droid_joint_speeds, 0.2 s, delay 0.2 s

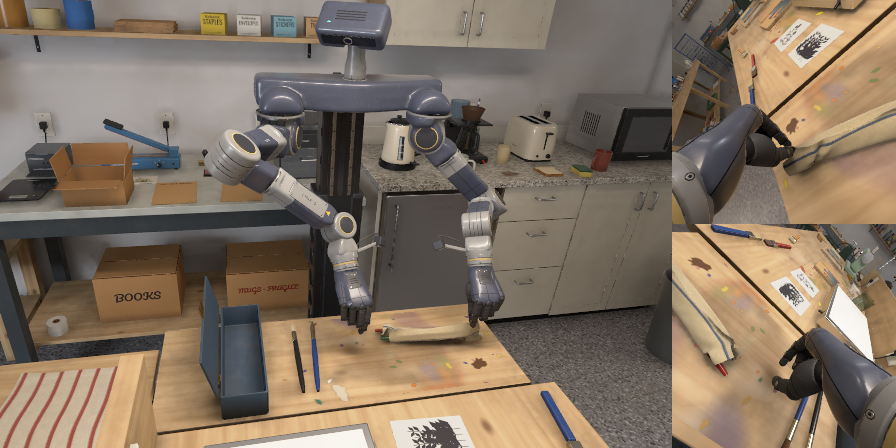R joints 23 93 -129 106 33 -53 106, 460 -66 66, 0 0 -100, 99 17 0, 9, tips 15 30 124, 15 64 126, 6 44 74, -10 40 66, -22 39 60. L joints 68 45 -91 104 28 -66 29, 494 217 71, 0 0 -100, -100 10 0, 0, tips 14 -39 125, 17 -52 126, 6 -45 63, -10 -43 56, -22 -42 51. Torso joints 663. Base. Camera 1336 -342 777, -87 21 -44, 21 98 5

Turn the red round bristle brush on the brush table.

[-0.40, -0.19, 0.22, -0.04, 0.28, -0.78, 0.60, 0.91, 0.000, 0.000, 0.000, 0.000, 0.000, 0.000, 0.000, 0.000, 0.000, 0.000, 0.000, 0.000, 0.000, 0.000, 0.000, 0.01, -0.01, -0.01, -0.01, -0.01, 0.01, 0.00, 1.00, 0.000, 0.000, 0.000, 0.000, 0.000, 0.000, 0.000, 0.000, 0.000, 0.000, 0.000, 0.000, 0.000, 0.000, 0.000, 0.005, 0.000, 0.000, 0.00]
